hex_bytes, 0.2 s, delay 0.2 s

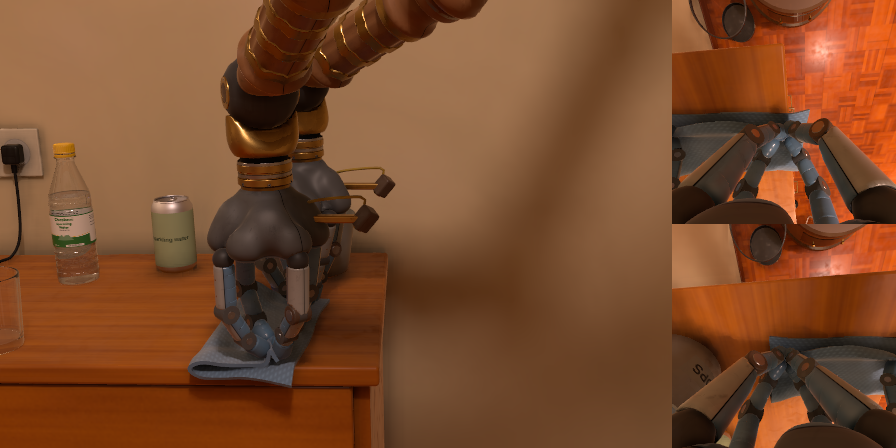R -50 342 1011, 0 100 0, -81 0 -59, 6, tips 0 -7 181, 7 5 182, -3 19 175, -11 2 174. L -80 341 828, 1 100 0, 58 0 -81, 15, tips 0 12 179, 6 -1 178, 1 -22 176, -16 -3 177. Camera 369, -1 24 97, 100 3 0

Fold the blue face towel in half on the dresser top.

8018028008008007FFBD18007EF7FD81B7F97F47FC80F7FD8008008007FF8018008008007FFBBB8008247FD8207FF7F87FC7EE8037EA803801
